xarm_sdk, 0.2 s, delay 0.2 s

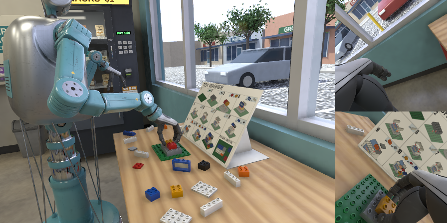R 316 -444 44, 0 0 -100, 92 -38 0, 31, tips 15 22 124, 21 68 125, 4 68 125. L 396 104 242, 0 0 -100, -100 0 0, 96, tips 15 12 123, 21 -106 124, 4 -106 125. Base. Camera -250 -1079 385, 65 72 -24, 73 -68 -7
right.set_servo_cartesian([316.2, -444.4, 43.8, 179.9, -0.1, 67.5])
right.set_gripper_position(270)
right.move_thumb(15.4, 22.3, 123.7)
right.move_index(21.3, 67.8, 124.7)
right.move_middle(4.0, 67.9, 124.7)
left.set_servo_cartesian([396.2, 103.8, 242.4, -180.0, 0.0, -90.0])
left.set_gripper_position(850)
left.move_thumb(15.2, 12.0, 123.1)
left.move_index(21.2, -105.7, 124.2)
left.move_middle(4.1, -106.2, 125.3)
base.move(0.0, 0.0, 0.0)

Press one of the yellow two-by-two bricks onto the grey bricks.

right.set_servo_cartesian([315.8, -443.9, 53.0, 179.8, -0.1, 67.6])
right.set_gripper_position(381)
right.move_thumb(15.4, 18.3, 124.7)
right.move_index(20.8, 75.9, 125.8)
right.move_middle(4.0, 75.5, 125.7)
left.set_servo_cartesian([396.4, 103.5, 242.6, -180.0, 0.0, -90.0])
base.move(-0.1, -0.1, 0.0)
